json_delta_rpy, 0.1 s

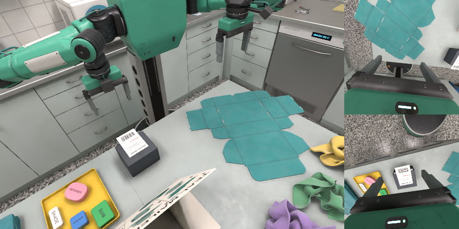R 435 -380 215, 0 0 -100, 0 100 0, 110. L 560 47 296, 0 0 -100, 0 -100 0, 110. Camera 997 -460 625, -64 35 -68, 55 83 -10

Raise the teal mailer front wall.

{"left": {"position": {"x": 2.1, "y": 3.9, "z": -8.1}, "rotation": {"roll": 0.2, "pitch": 0.1, "yaw": -1.0}}}
